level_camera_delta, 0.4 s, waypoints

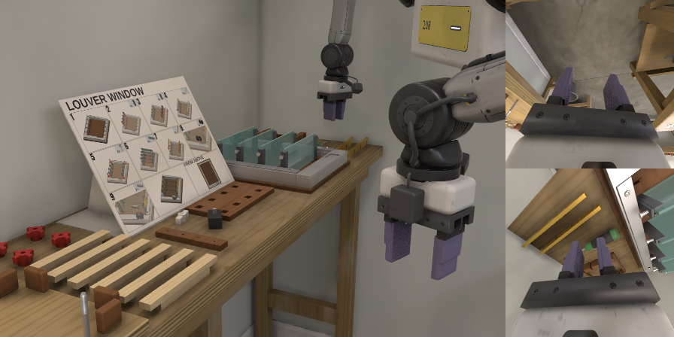R 237 329 1672, -2 100 0, -78 -2 -63, 24. L 198 293 626, 0 100 -1, 66 -1 -75, 52. Base. Camera 453, 0 28 96, 100 0 0

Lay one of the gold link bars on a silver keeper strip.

R518517525500552499499 L500500500 B500500500
